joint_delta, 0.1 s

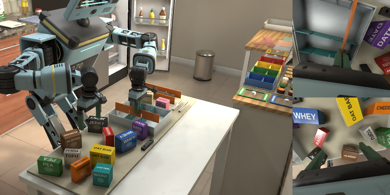R joints 122 72 -91 116 -89 91 -136, 439 -371 166, 0 0 -100, 0 -100 0, 110. L joints 121 1 -104 78 -84 77 -103, 498 -57 94, -1 0 -100, 0 -100 0, 2. Torso joints 382. Base. Camera 1202 -1352 876, -41 81 -43, 88 47 5

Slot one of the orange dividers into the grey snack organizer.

R500499500499500500500500 L498502499500499498499498
